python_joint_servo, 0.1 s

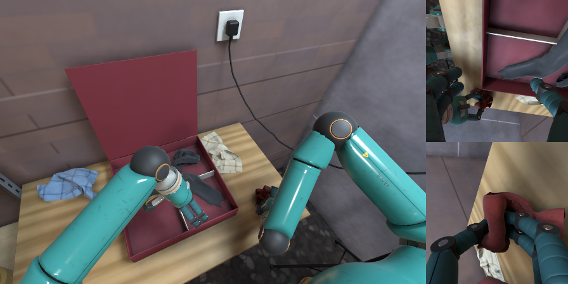R joints 146 22 -113 126 83 -102 -5, 418 -95 783, 59 -57 -58, -41 41 -82, 10, tips 0 -15 144, 12 12 145, -12 13 146. L joints 105 85 -49 116 116 -87 -114, 456 184 896, -3 -34 -94, 99 9 -6, 95, tips 0 56 146, 12 -55 146, -12 -55 147. Torso joints 299. Base. Camera 224 278 1447, 56 -34 -75, -43 -90 8
right.servo_j([2.555, 0.377, -1.970, 2.197, 1.457, -1.786, -0.080])
right.gripper.move(0.010)
right.move_thumb(0.000, -0.015, 0.144)
right.move_index(0.012, 0.012, 0.145)
right.move_middle(-0.012, 0.013, 0.146)
left.servo_j([1.831, 1.481, -0.850, 2.018, 2.016, -1.521, -1.997])
left.gripper.move(0.095)
left.move_thumb(0.000, 0.056, 0.146)
left.move_index(0.012, -0.055, 0.146)
left.move_middle(-0.012, -0.055, 0.147)
torso.move(0.299)
base.move(0.000, 0.000, 0.000)

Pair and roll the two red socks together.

right.servo_j([2.555, 0.422, -1.940, 2.212, 1.463, -1.754, -0.111])
right.gripper.move(0.001)
right.move_thumb(0.000, -0.010, 0.142)
right.move_index(0.012, 0.010, 0.144)
right.move_middle(-0.012, 0.010, 0.145)
left.servo_j([1.832, 1.480, -0.850, 2.018, 2.016, -1.521, -1.995])
left.move_thumb(0.000, 0.057, 0.146)
left.move_index(0.012, -0.056, 0.146)
left.move_middle(-0.012, -0.056, 0.147)
